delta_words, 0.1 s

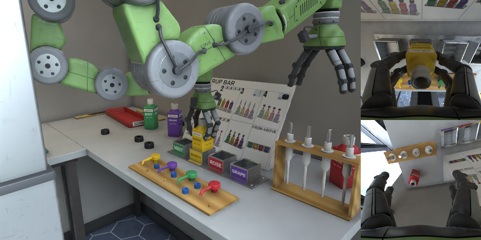R 360 120 747, 0 100 0, -52 0 85, 126, tips 18 -74 147, 18 74 147, -18 74 147, -18 -74 147. L 69 316 962, -1 100 0, 65 0 -76, 50, tips 18 33 146, 18 -33 146, -18 -33 146, -18 33 146. Base. Camera 1220, -1 27 96, 100 3 0

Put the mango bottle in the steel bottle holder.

R right 0 tipaway 0 L down 2 tipaway 0 close 15t500480495i500530491m500530491r500471491 B500500500
